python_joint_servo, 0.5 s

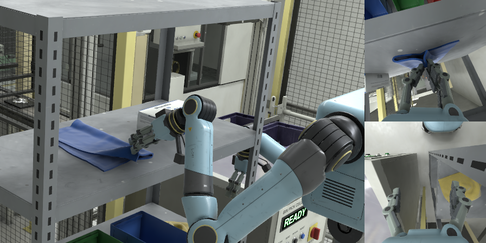R joints 27 0 81 0 -108 0, 516 -241 1100, 0 0 -100, 0 100 0, 104. L joints 27 34 133 23 -106 5, 503 357 1422, 76 15 -63, 7 95 30, 4. Torso joints 747. Camera -530 1491 2004, 58 -75 -31, -77 -64 10
right.servo_j([0.477, -0.001, 1.410, -0.001, -1.889, 0.000])
right.gripper.move(0.104)
left.servo_j([0.464, 0.588, 2.327, 0.407, -1.853, 0.088])
left.gripper.move(0.004)
torso.move(0.747)

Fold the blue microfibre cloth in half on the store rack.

right.servo_j([0.477, 0.000, 1.411, 0.000, -1.889, 0.000])
left.servo_j([0.626, 0.558, 2.238, 0.472, -1.888, 0.064])
left.gripper.move(0.000)
